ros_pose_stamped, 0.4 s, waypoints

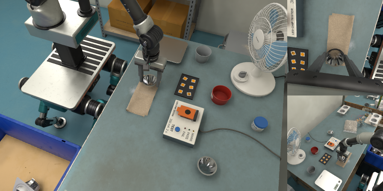R 86 541 42, 0 -1 -100, 0 -100 1, 72. Camera 702 757 890, -52 -21 -83, -37 93 -1
pose: {position: {x: 0.0862, y: 0.5410, z: 0.0423}, orientation: {x: 1.000, y: -0.001, z: -0.002, w: 0.003}}
gripper: {position: 0.0717}

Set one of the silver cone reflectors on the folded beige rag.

pose: {position: {x: 0.0859, y: 0.5382, z: 0.0367}, orientation: {x: 1.000, y: 0.001, z: -0.002, w: 0.002}}
gripper: {position: 0.0692}
